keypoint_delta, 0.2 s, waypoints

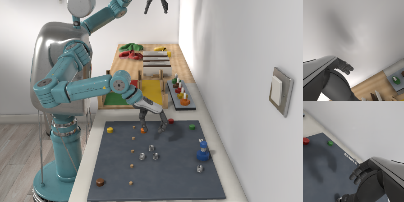R 5 559 998, 3 100 0, 100 -3 -6, 37, tips 15 21 124, 21 73 125, 4 73 125. L 24 238 1756, 0 100 0, -97 0 -25, 96, tips 15 12 123, 21 -106 124, 4 -106 125. Base. Camera 652, 0 41 91, 100 0 0

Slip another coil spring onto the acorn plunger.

R493528484496500500505499499t500500500i500500500m500500500 L500500500 B500500500
